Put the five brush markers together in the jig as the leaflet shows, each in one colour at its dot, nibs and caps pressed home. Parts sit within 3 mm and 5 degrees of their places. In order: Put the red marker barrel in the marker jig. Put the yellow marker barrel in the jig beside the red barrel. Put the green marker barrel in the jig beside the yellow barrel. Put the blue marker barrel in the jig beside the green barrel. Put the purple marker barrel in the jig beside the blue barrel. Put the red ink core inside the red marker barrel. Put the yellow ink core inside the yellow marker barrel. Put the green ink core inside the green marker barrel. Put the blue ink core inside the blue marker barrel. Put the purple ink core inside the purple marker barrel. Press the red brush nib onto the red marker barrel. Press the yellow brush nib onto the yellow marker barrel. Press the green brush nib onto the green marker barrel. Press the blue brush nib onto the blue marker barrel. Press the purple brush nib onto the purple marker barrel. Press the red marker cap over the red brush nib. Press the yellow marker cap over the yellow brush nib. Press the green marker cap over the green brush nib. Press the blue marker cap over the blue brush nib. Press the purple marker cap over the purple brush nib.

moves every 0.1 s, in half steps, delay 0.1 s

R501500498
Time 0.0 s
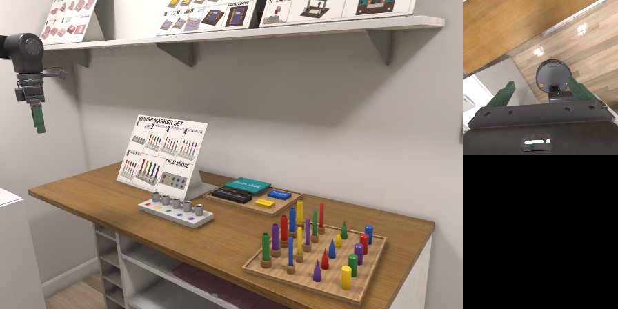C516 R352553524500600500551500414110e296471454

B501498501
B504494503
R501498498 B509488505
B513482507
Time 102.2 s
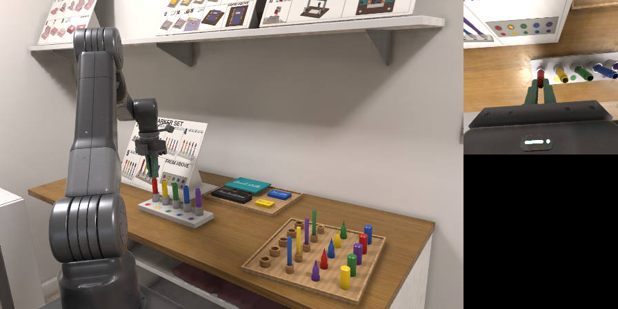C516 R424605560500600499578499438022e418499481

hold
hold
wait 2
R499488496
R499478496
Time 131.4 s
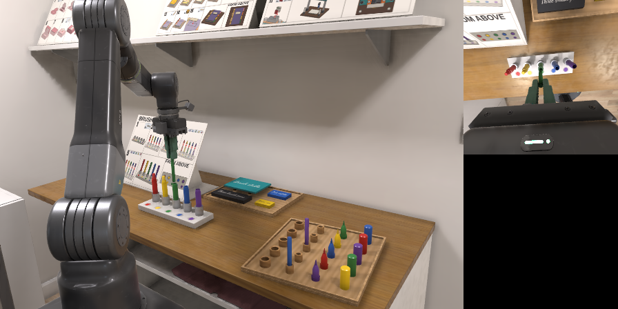C516 R445584544500600499579500438009e428484463

R501502498
hold
R501502496
R501502496
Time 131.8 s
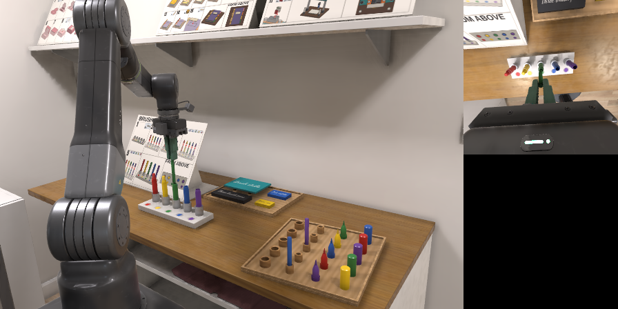C516 R445585544500600499579500438009e428485463

R501502496
R501502498
R502504499
R502506499
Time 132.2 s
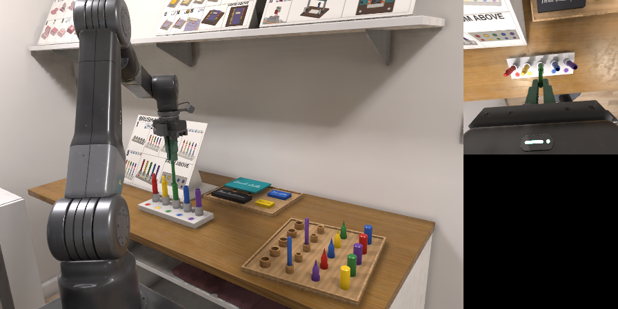C516 R445586544500600499579500438009e428485463

R501510496
R499510496
R501508496
R501508496
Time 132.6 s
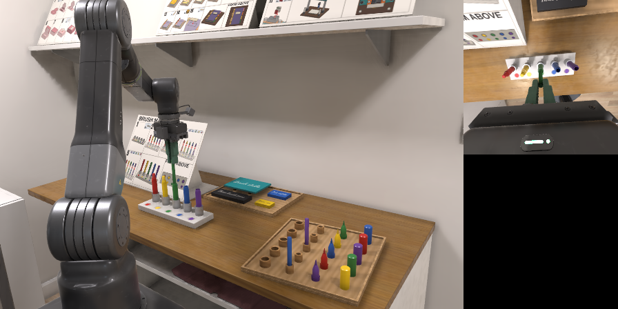C516 R445589544500600499579500438009e428485464

R501510496
R499510498
R499510498
R501510496
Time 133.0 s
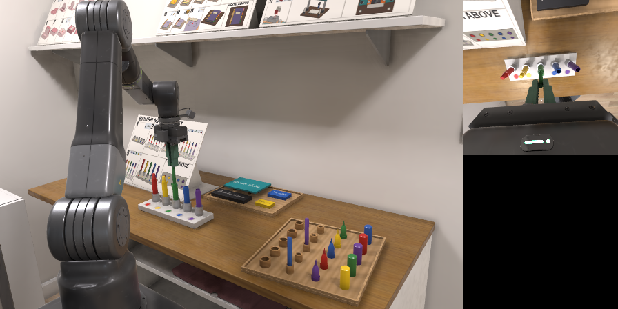C516 R445591544500600499579500438009e428486465

R501510496
R501510498
R499510498
R499510496
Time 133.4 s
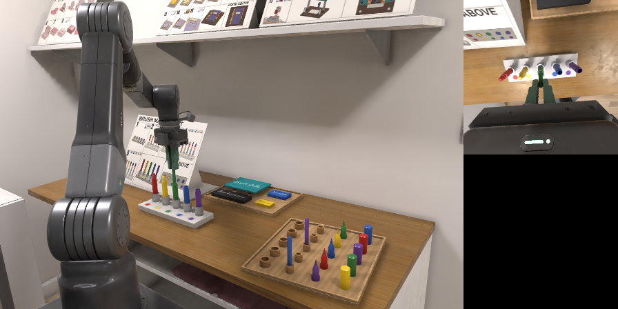C516 R445594544500600499579500438009e428487467

R501508496
R501508496
R501508496
R501508496
